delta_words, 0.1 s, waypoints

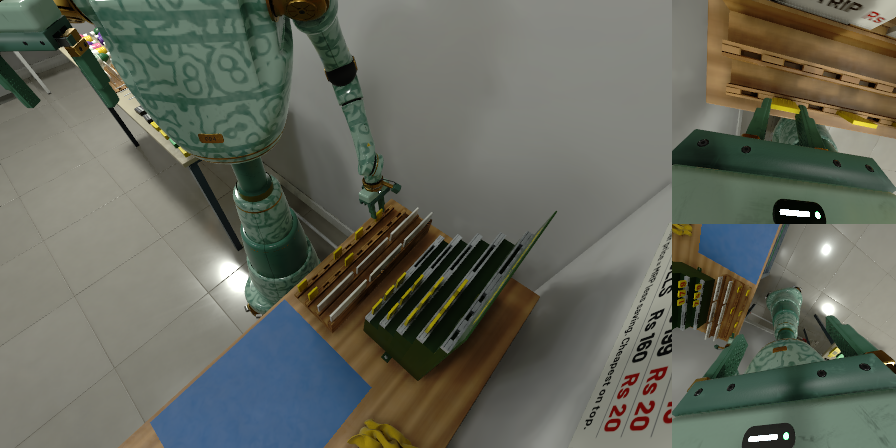R -388 244 400, 0 100 0, -100 0 3, 110. L 124 901 681, 17 97 -17, -70 0 -72, 35. Base. Camera 959, -3 82 57, 100 3 0

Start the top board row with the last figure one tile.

R right 0 L up 20 tipaway 0 close 10 B500500500
